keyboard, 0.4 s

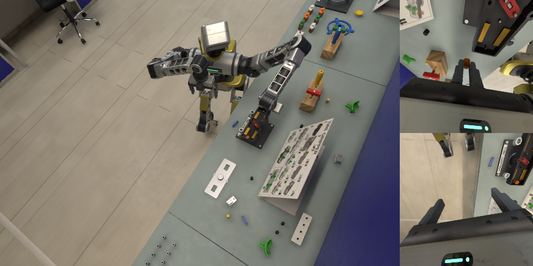R -113 1012 761, 0 100 0, 95 0 -30, 110. L 233 1153 738, 27 88 39, -83 1 55, 14. Base. Camera 1316, -12 88 47, 99 13 0

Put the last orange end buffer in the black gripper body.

L> a37 f31 w13 i7 l5 x14
